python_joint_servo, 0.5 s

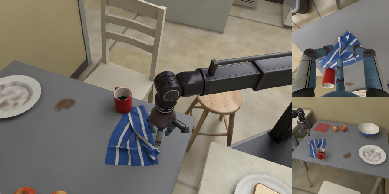R joints 10 158 158 0 -90 -5, 796 -130 131, 0 0 -100, 100 -9 0, 39, tips 0 -28 147, 24 14 147, -24 14 147. Torso joints 627. Camera 1090 312 897, -31 -60 -73, -91 41 5
arm.servo_j([0.171, 0.158, 0.158, -0.004, -1.568, -0.081])
arm.gripper.move(0.039)
arm.move_thumb(0.000, -0.028, 0.147)
arm.move_index(0.024, 0.014, 0.147)
arm.move_middle(-0.024, 0.014, 0.147)
torso.move(0.627)

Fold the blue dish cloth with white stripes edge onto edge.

arm.servo_j([0.172, 0.158, 0.158, -0.003, -1.568, -0.081])
arm.gripper.move(0.040)
torso.move(0.576)
